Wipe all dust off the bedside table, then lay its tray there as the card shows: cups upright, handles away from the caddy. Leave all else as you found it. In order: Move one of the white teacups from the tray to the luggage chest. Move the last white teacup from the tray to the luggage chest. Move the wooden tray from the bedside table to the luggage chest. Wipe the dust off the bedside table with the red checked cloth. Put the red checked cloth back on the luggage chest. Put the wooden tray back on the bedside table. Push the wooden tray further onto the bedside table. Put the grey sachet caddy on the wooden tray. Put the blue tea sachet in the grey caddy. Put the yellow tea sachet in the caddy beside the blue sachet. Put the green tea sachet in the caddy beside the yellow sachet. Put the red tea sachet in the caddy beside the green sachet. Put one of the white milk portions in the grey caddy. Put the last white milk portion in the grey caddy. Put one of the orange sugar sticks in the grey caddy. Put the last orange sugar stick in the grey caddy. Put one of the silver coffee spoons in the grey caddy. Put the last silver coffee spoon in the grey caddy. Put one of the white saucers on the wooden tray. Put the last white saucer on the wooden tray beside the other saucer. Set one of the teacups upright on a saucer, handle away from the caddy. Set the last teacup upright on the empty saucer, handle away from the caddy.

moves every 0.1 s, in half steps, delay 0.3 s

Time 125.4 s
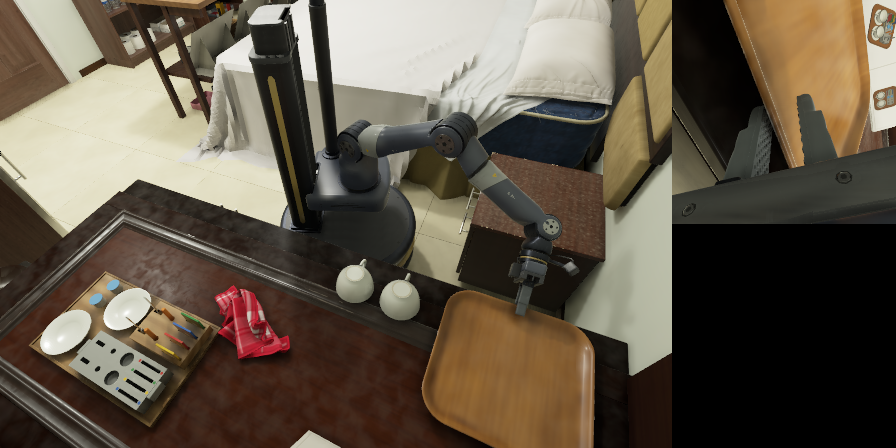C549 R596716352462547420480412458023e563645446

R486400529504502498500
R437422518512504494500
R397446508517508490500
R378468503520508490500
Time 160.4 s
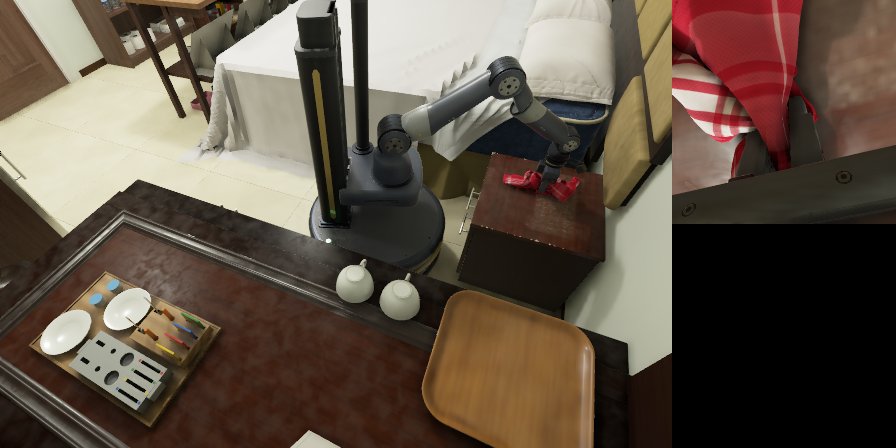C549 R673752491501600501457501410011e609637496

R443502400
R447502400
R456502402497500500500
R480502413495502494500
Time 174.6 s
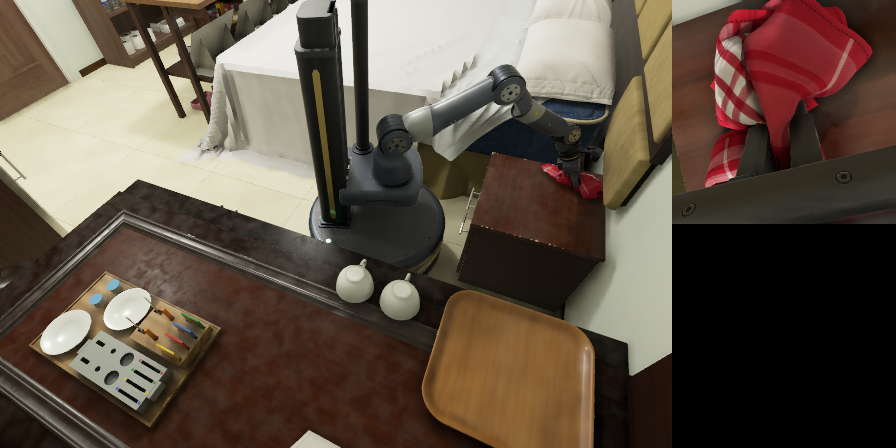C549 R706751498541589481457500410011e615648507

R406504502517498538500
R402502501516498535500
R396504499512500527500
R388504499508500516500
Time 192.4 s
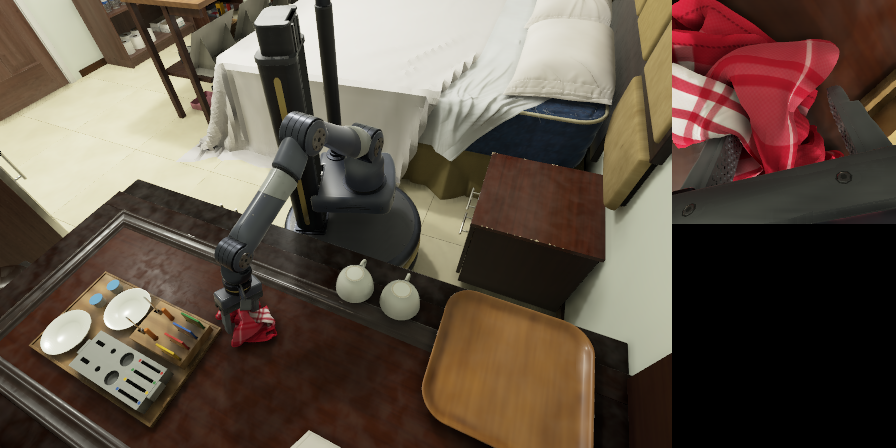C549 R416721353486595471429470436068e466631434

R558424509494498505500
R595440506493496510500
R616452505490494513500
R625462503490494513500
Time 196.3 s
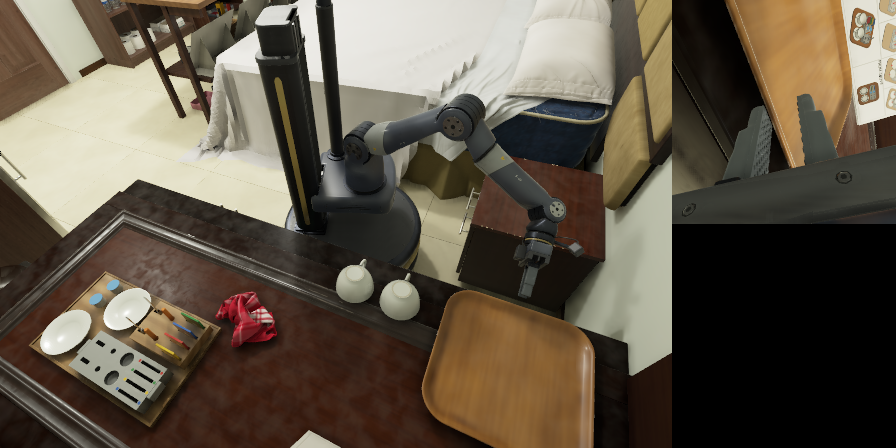C549 R599710359461543419481410461024e567636449

R497512490
R493524480
R490530470
R486532465
R485528466
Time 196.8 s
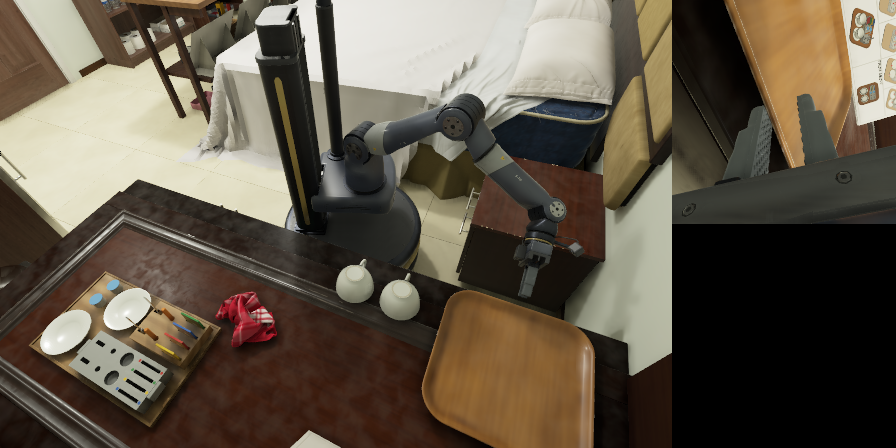C549 R599711359461543419481410461024e567637449

R484520471
R486512475
R490510480
R493504490
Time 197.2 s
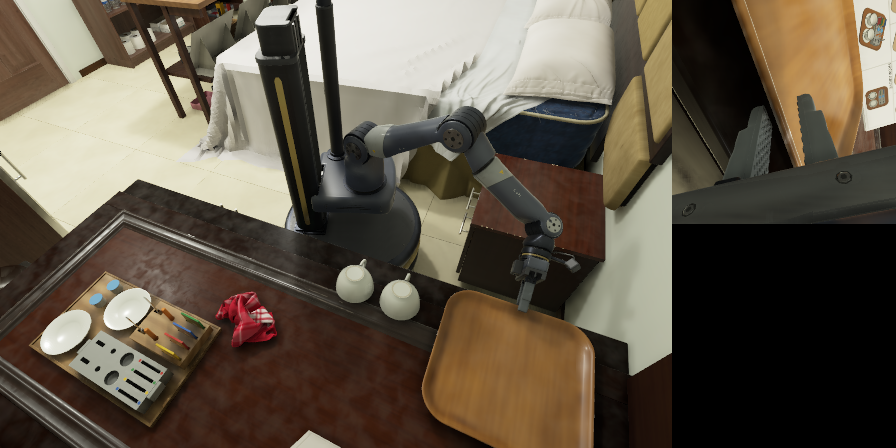C549 R596718351461543419482410461024e567643444

R497500498498500499476
R500502503
R500506503
R500504503
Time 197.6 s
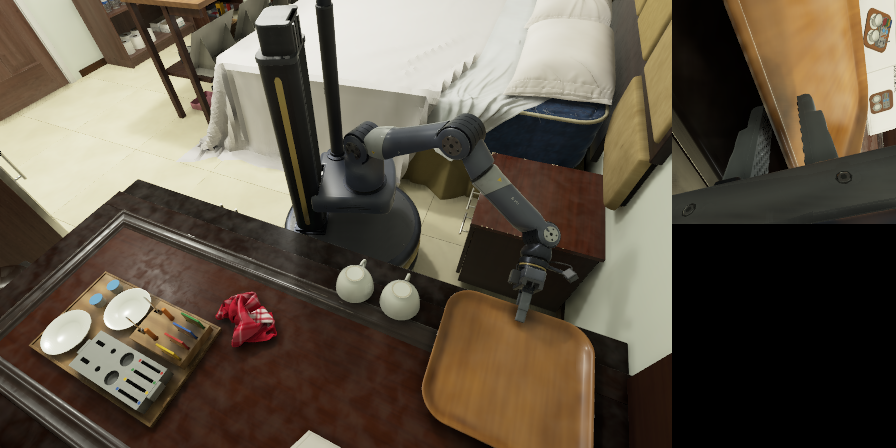C549 R594720347461543419481410461024e566645441

R499498502500500500500
hold
R499496502
R499486502
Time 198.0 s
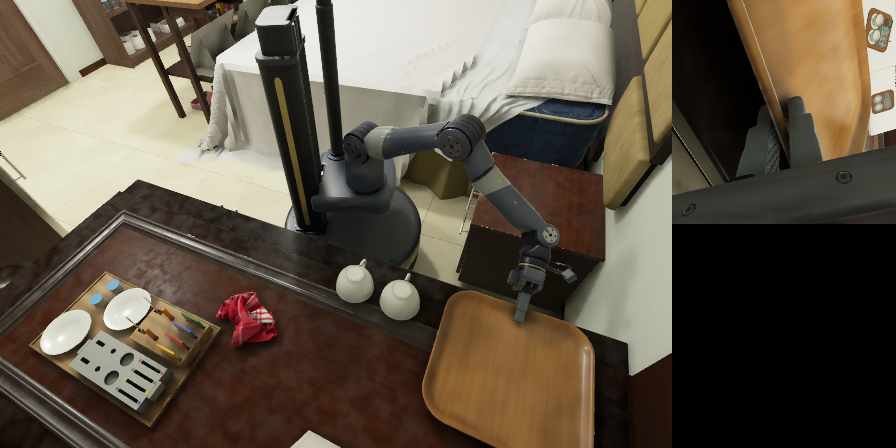C549 R594721347461543418481410461010e567646441

R499472502
R500460500
R500456500
R500460500493500502500
R500466500492500504500
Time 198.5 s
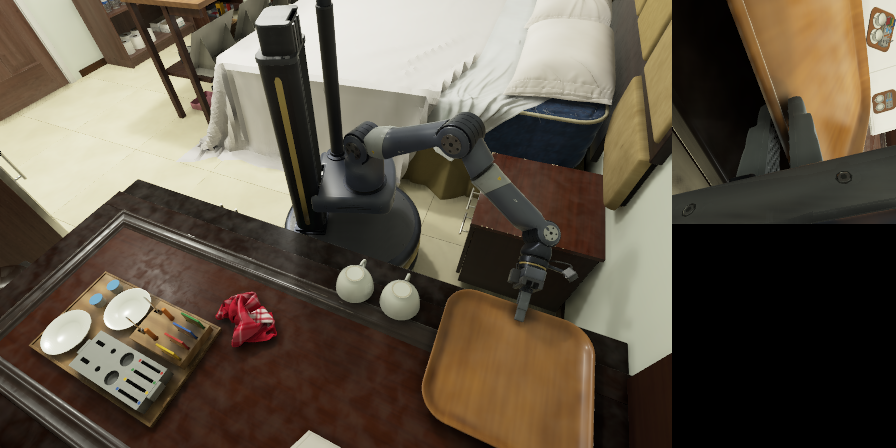C549 R594719348462545419481411460010e566644442

R498480499
R498488499
hold
R499494502
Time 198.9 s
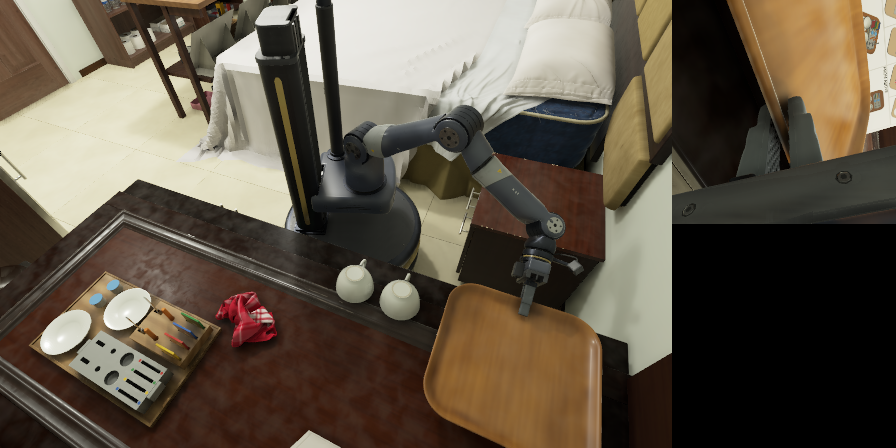C549 R594711348461543419481410461010e565640443

R499492504
R503482512494498501500
R508468523
R512456544496494499500
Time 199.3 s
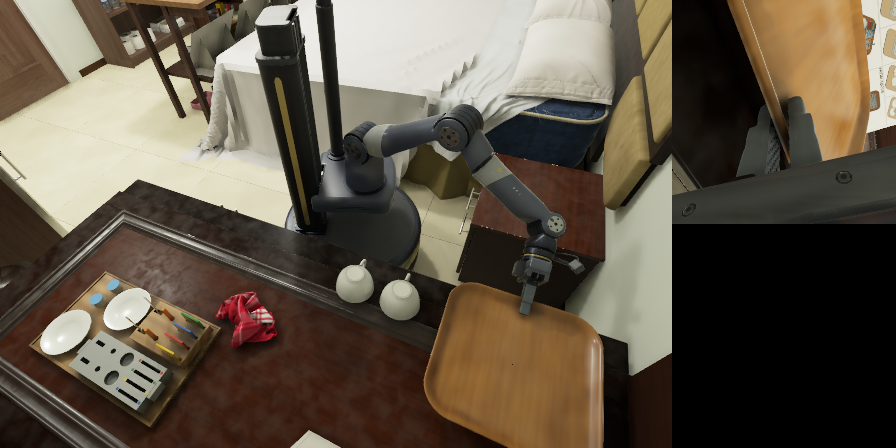C549 R594711348461543419481410461010e564640443

R514452565497488500500
R512458587497478500500
R507476598496474502500
R504484605496472502500
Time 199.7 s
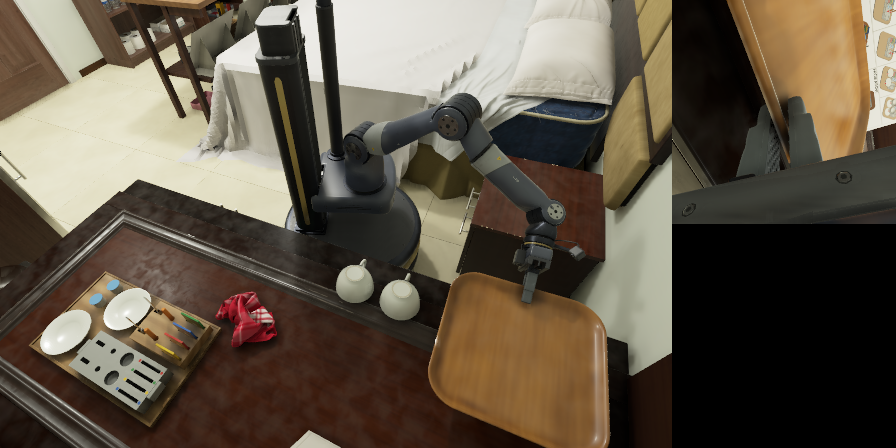C549 R596705355465543417481410461010e563634447

R505490611497470500500
R506492612497470500500
R506494612496470502500
R506492612496470502500
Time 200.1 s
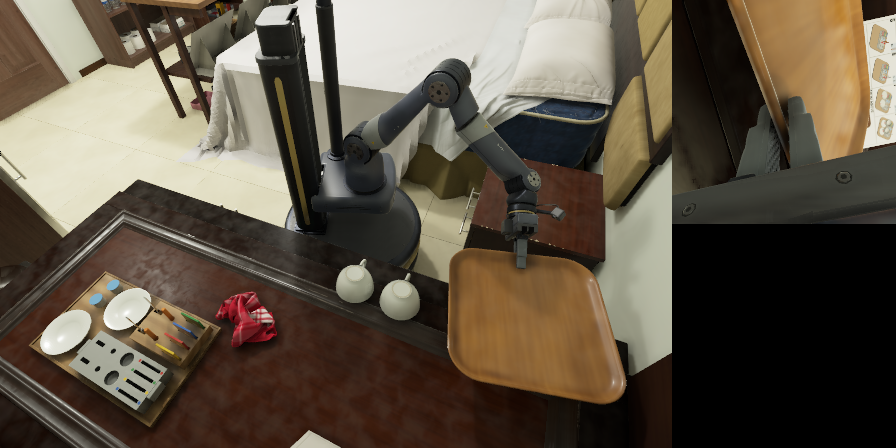C549 R598700376484543411490410458010e557619461

R506492612499470502500
R511494613497468500500
R514496615496468502500
R518500613497468500500
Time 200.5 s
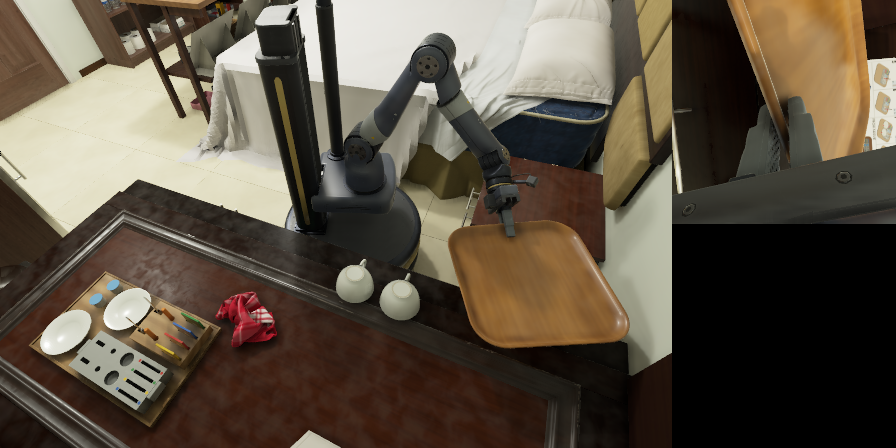C549 R599699401505543410501410457010e550608475

R523500612497468500500
R523500612496468499500
R523502612496468499500
R525506614497468500500
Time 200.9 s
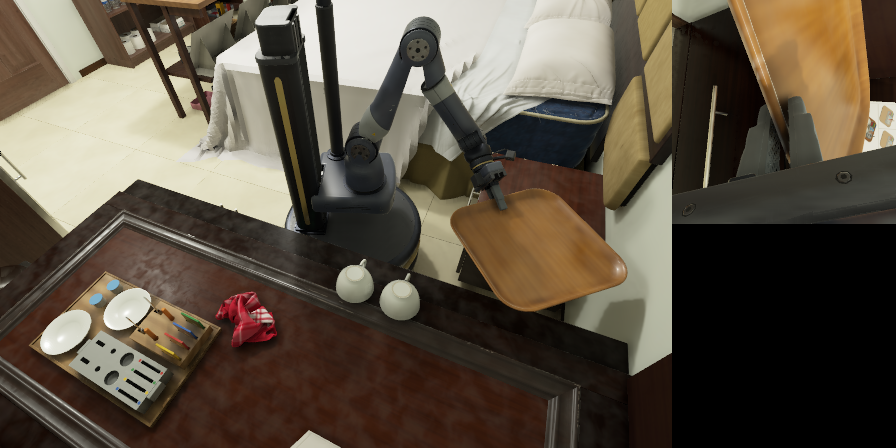C549 R602699426527544414512410458010e543603486

R529510612498468499500
R533514612497466498500
R536514612497466498500
R536516612497466498500
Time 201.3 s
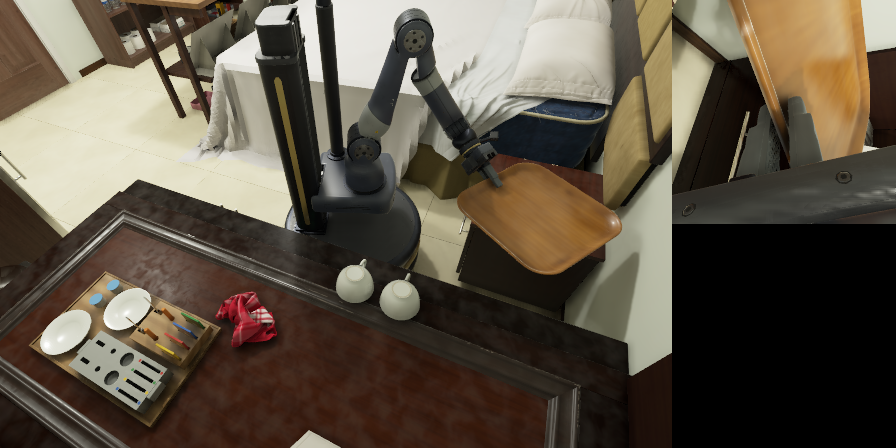C549 R607700451547544424523410462010e539600495

R535518611497468498500
R532526607498468499500
R531532598498470499500
R527544588497474498500
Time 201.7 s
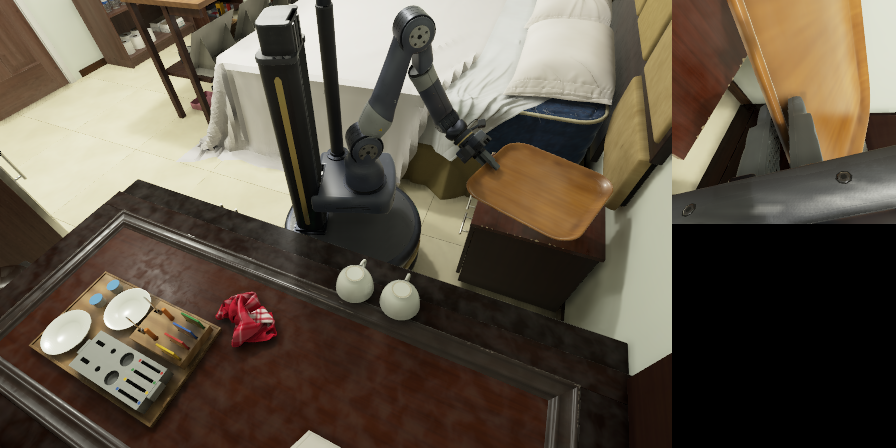C549 R614704475565544438532410469010e541601503

R522556574498480496500
R518568559498484496500
R515576546497488498500
R512580531497492498500
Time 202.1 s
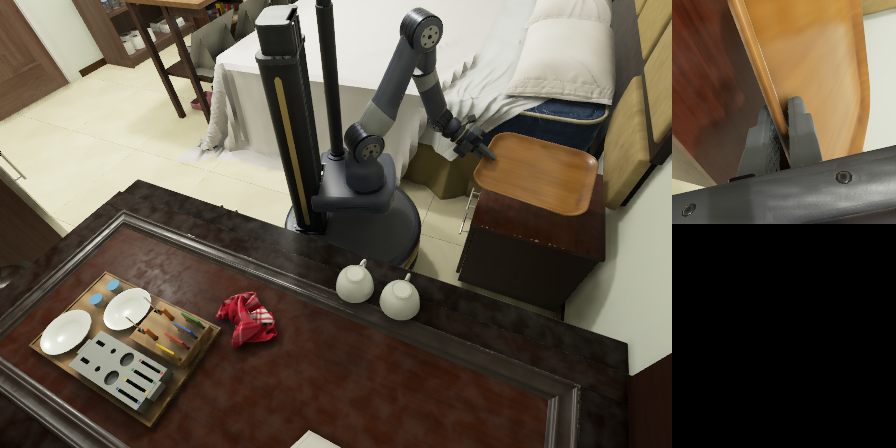C549 R619713495576545453538410477010e548606512

R508578523500496497500
R507576518500496497500
R505574516
R503570512498496496500
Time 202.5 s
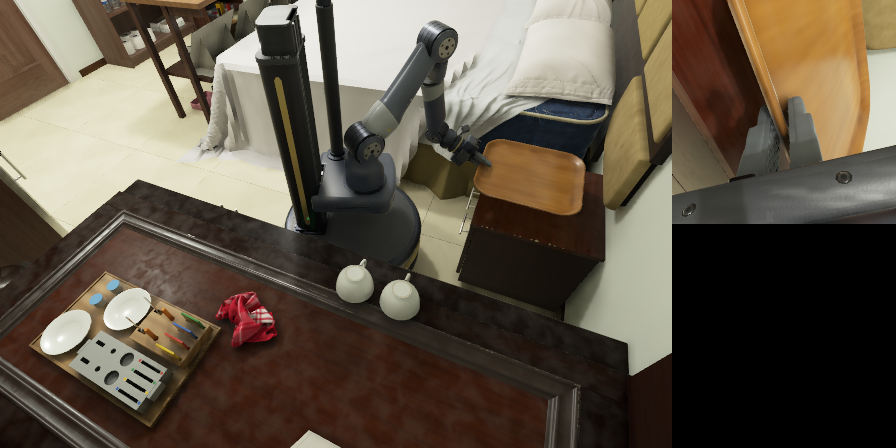C549 R622730505580545460540410480010e562619522

R503564510
R502550504
R502534501
R501514498
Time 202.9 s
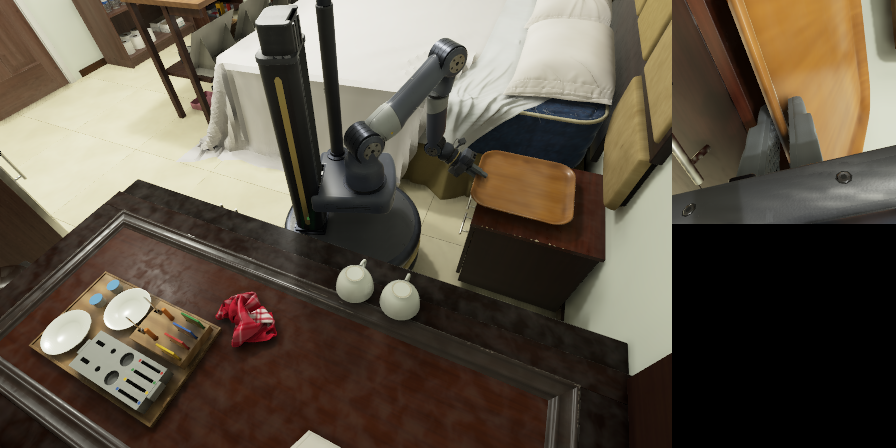C549 R624748508581545462540410481010e576638530

hold
hold
R500500497504500498514
R501498498
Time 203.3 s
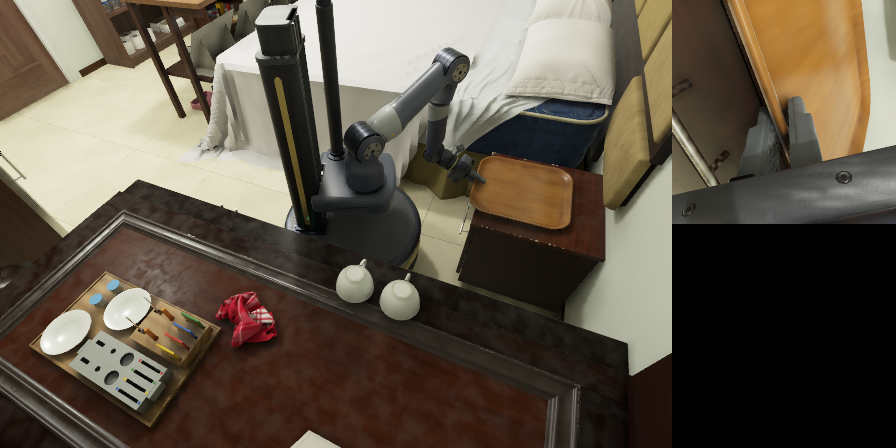C549 R624753509582543462539410481010e578643532

hold
R497496500
R486490502498500499500
R474482505
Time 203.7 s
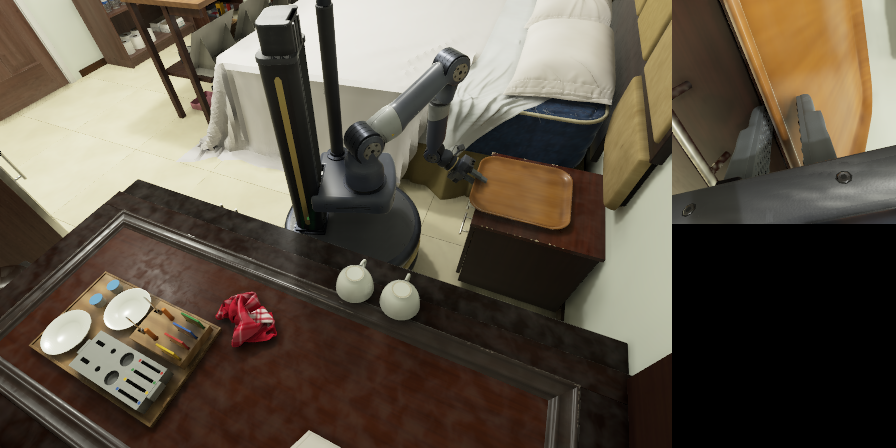C549 R624753508582544463539410480024e578643531

R465476506498500499500
R460472507498502499500
R462476507
R474480505
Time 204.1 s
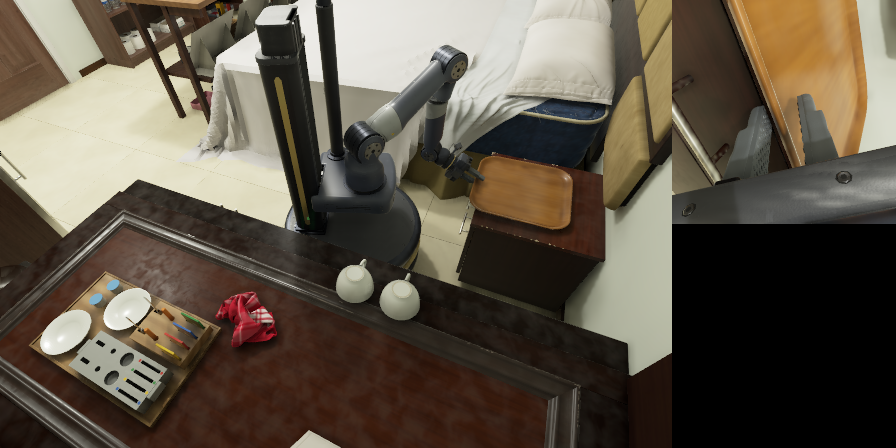C549 R620750509582543462538410481024e577641533

R496490495497500500500
R518496486
R533500480
R543498480
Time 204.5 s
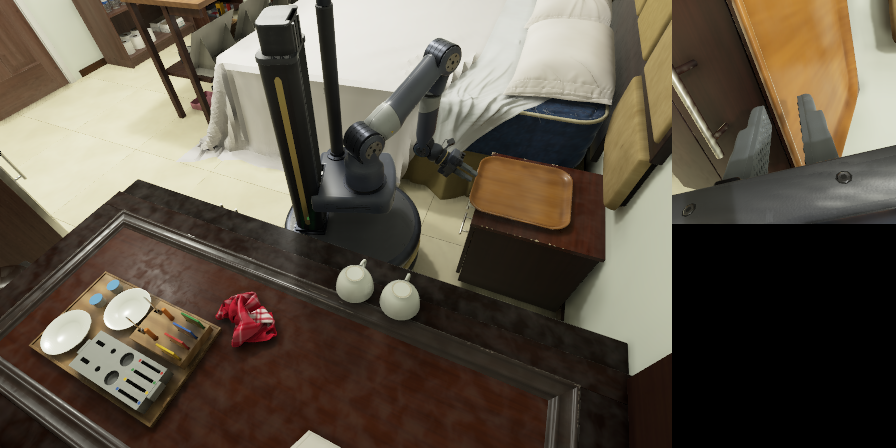C549 R614746511582542461538409481024e572637537

R547498478
R544498478
R533498482
R524498488
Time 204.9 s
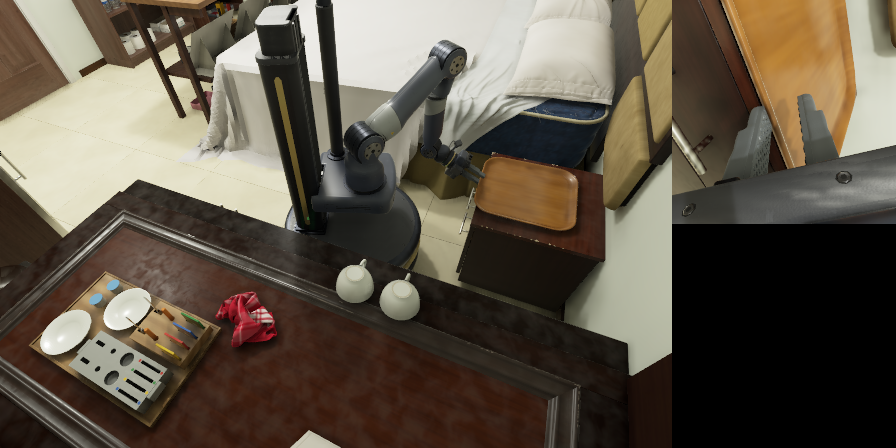C549 R621746507582542461538409482024e575637531

R513498492
hold
hold
R489490504
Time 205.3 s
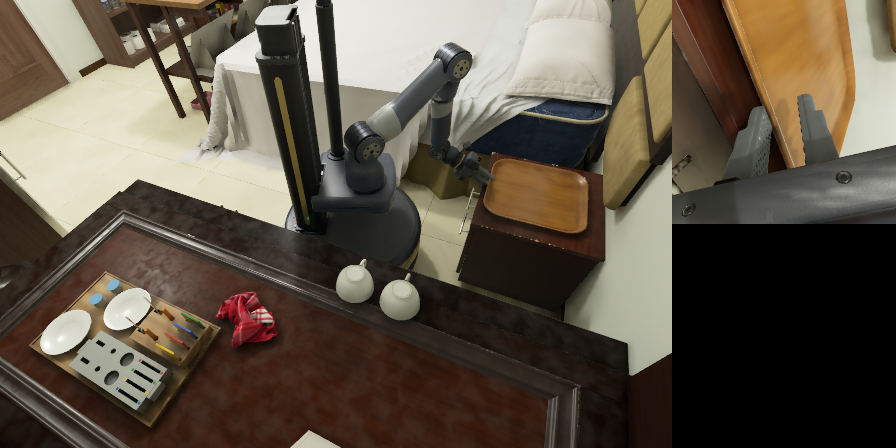C549 R628746503582542461538409482024e577637525

R479480512
R465464516
R460450517
R464428511
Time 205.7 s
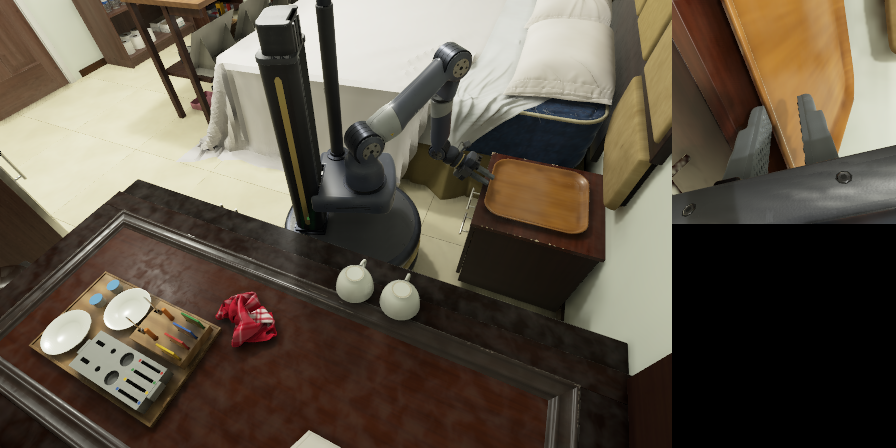C549 R627744504582542461538409482024e577636525

R473412500
R483406490
R491408486
R494416485
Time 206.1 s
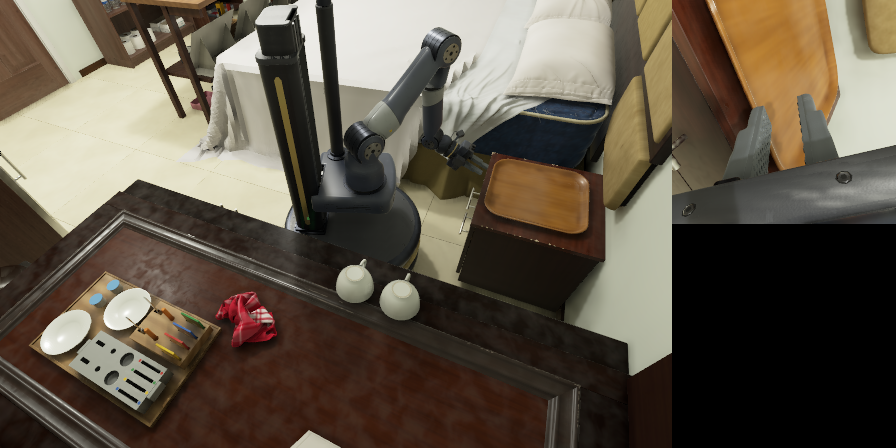C549 R619729507582542461538409482024e563620525

R495428486
R496446489
R498464493
R500482497
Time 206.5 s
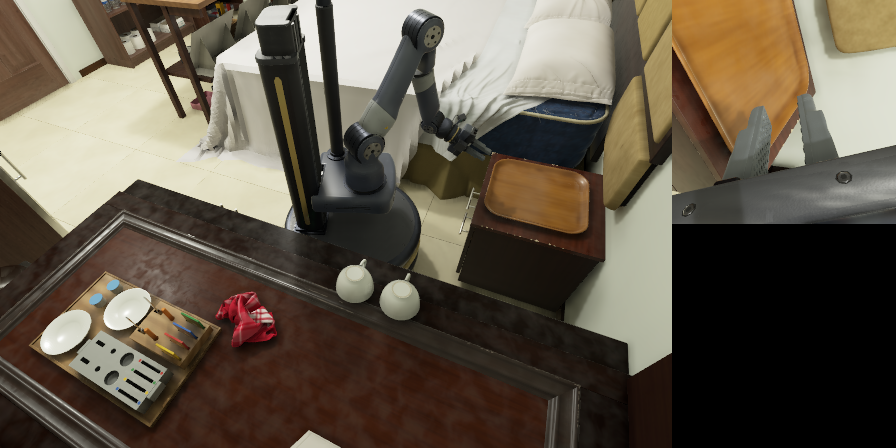C549 R617713504582542461538409482024e550609518

hold
hold
hold
hold
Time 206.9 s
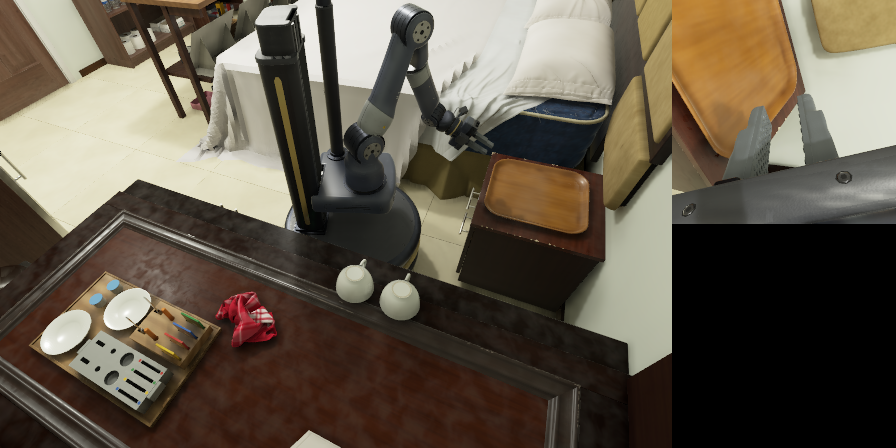C549 R617707503582542461538409482024e541603513

hold
R501500498
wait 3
R500494497
R500482497e498482499
R498464499e500466500
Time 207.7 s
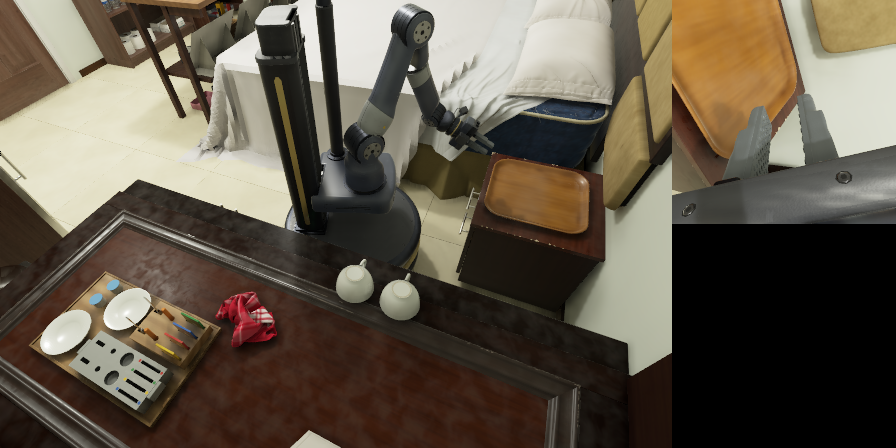C549 R617707503582542461538409482024e542603513

R500452500e497454500
R500448500e491452496
R500454500e494456498
R498458499e498460499
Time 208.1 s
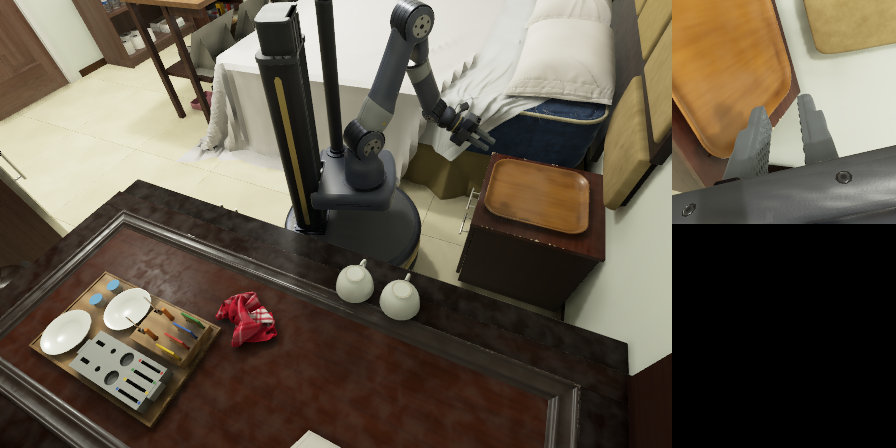C549 R617701503582542461538409482024e541599513

R498464499e504462501
R501474498e515468506
hold
hold
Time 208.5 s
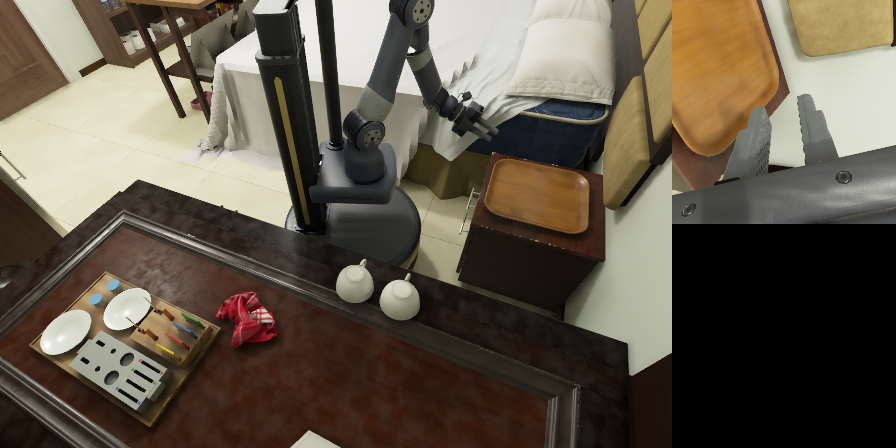C549 R617691503582542461538409482024e540590512

hold
hold
R498498499
B500500498
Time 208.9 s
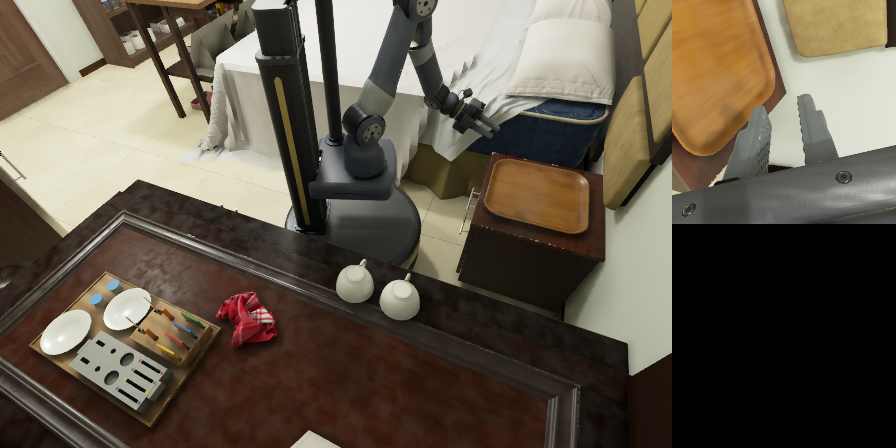C549 R617689503582542461538409482024e542586513

B499500489
B497500475
B495501460
B493501448
B492501438
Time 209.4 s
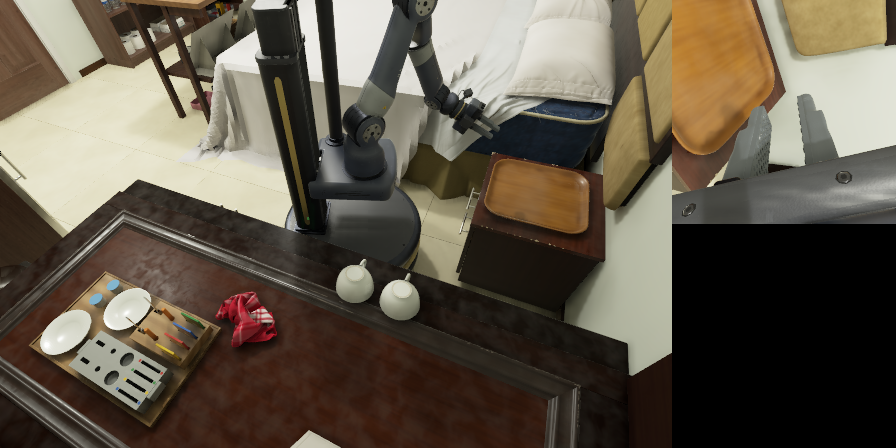C549 R617689500581542459538409481024e542586511

B491501431
B491501427
B490501428
B491501432
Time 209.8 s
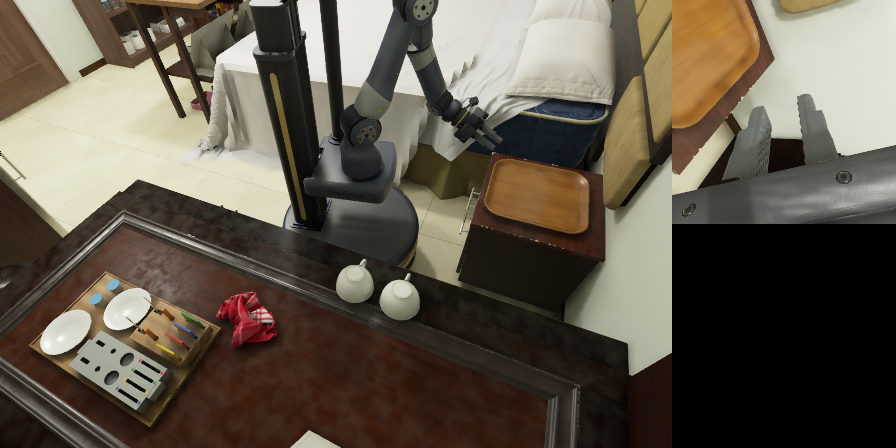C549 R614689483574542448535409476024e541586505

B492502438
B494501448
B495501460
B497500474
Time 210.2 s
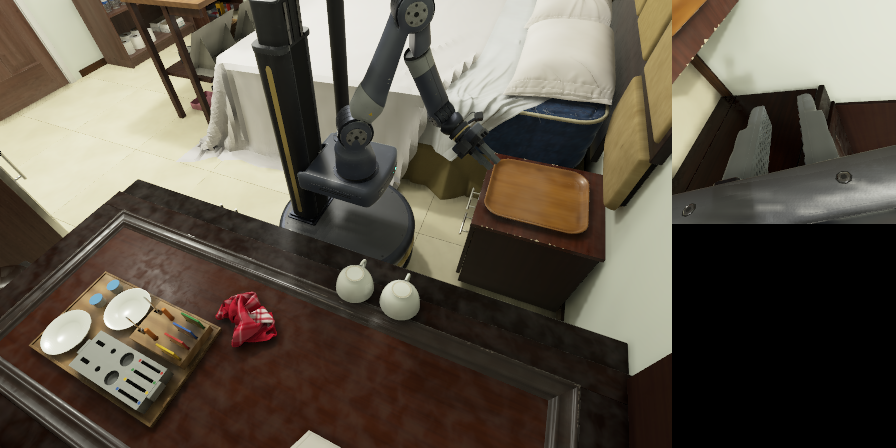C549 R604689458562542433529409469024e537586496

B498500488
B499499490
B498499480
B496498466
